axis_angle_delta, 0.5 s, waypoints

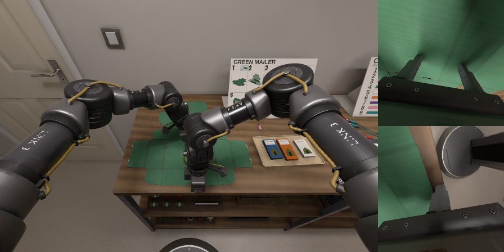R 355 -29 15, -17 -1 -99, -99 0 17, 0. L 580 -21 17, 0 -35 -94, 100 1 0, 80. Base. Head 0 49. Camera 124 1 634, 66 0 -75, 0 -100 0

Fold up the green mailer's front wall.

right position: 0.3 0.0 -0.1; rotation: 0.73 -0.68 -0.06 1.0; gripper: 0.0
left position: 0.0 0.0 -1.1; rotation: 0.71 0.63 0.30 0.4; gripper: 8.0
base: 0.0 0.0 -0.1
